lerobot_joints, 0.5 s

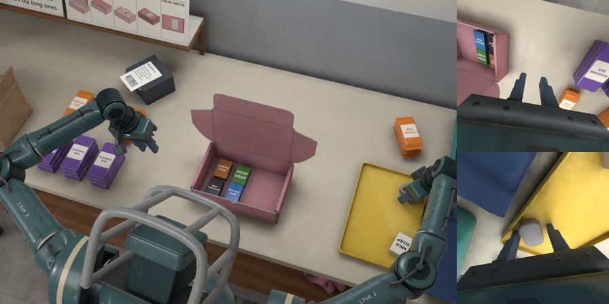R joints 84 48 -83 42 98 -79 -56, 605 -456 19, 18 20 -96, -75 67 0, 55. L joints 103 64 -88 107 104 -86 45, 454 257 149, 14 -24 -96, 2 97 -24, 28. Torso joints 255. Base. Camera -224 -235 1305, 52 20 -83, 32 -95 -3
{"right_j1.pos": 83.7, "right_j2.pos": 48.1, "right_j3.pos": -82.7, "right_j4.pos": 42.0, "right_j5.pos": 98.4, "right_j6.pos": -79.5, "right_j7.pos": -55.9, "right_grip.pos": 50, "left_j1.pos": 103.5, "left_j2.pos": 63.6, "left_j3.pos": -88.3, "left_j4.pos": 106.8, "left_j5.pos": 104.2, "left_j6.pos": -85.9, "left_j7.pos": 44.6, "left_grip.pos": 26, "t1.pos": 254.9, "forward.pos": 0.0, "left.pos": 0.0, "turn_left.pos": 0.0}

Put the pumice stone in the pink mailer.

{"right_j1.pos": 83.8, "right_j2.pos": 48.1, "right_j3.pos": -82.7, "right_j4.pos": 42.1, "right_j5.pos": 98.3, "right_j6.pos": -79.6, "right_j7.pos": -55.9, "right_grip.pos": 40, "left_j1.pos": 103.5, "left_j2.pos": 63.6, "left_j3.pos": -88.3, "left_j4.pos": 106.8, "left_j5.pos": 104.2, "left_j6.pos": -85.9, "left_j7.pos": 44.6, "left_grip.pos": 26, "t1.pos": 254.9, "forward.pos": 0.0, "left.pos": 0.0, "turn_left.pos": 0.0}
